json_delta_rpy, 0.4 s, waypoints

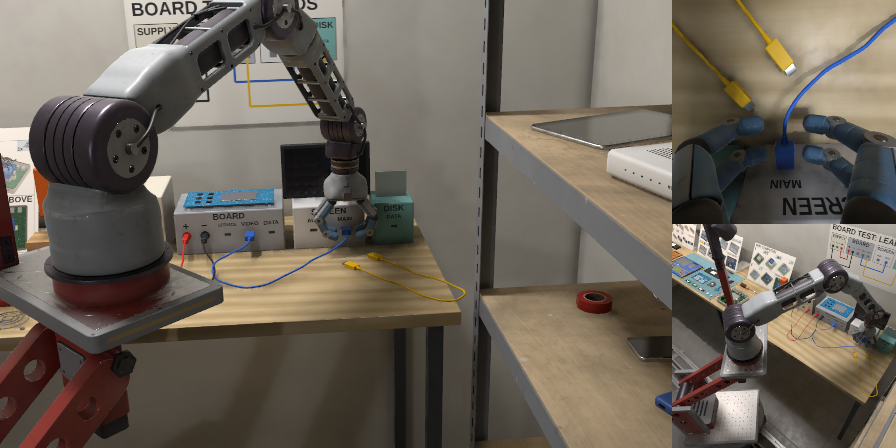R 879 166 839, 0 0 -100, -74 67 0, 38, tips 18 -27 131, 18 27 131, -18 27 131, -18 -27 131. Base. Camera -304 -957 1437, 68 66 -33, 69 -72 -3

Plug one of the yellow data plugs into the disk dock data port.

{"arm": {"position": {"x": -0.5, "y": -7.1, "z": 23.5}, "rotation": {"roll": 0.0, "pitch": 0.0, "yaw": 2.0}, "grip": 0.26, "thumb": {"thumb_x": 0.3, "thumb_y": 3.6, "thumb_z": 0.0}, "index": {"index_x": 0.0, "index_y": -3.2, "index_z": -0.2}, "middle": {"middle_x": 0.0, "middle_y": -3.8, "middle_z": 0.0}, "ring": {"ring_x": 0.0, "ring_y": 3.6, "ring_z": 0.0}}}
